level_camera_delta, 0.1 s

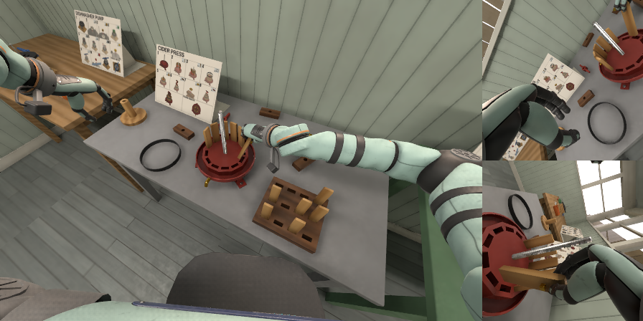R 30 428 409, -2 84 55, -85 -31 44, 7, tips 13 29 104, 20 49 105, 6 48 105. L -354 279 351, -19 98 9, -44 0 -90, 27, tips 13 -20 104, 20 -59 105, 5 -59 105. Base. Camera 645, 0 81 59, 100 0 0

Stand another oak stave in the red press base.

R501511501501501500493t501515494i499493498m499492496 L500500500500500500499t500500500i500500500m500500500 B500500500
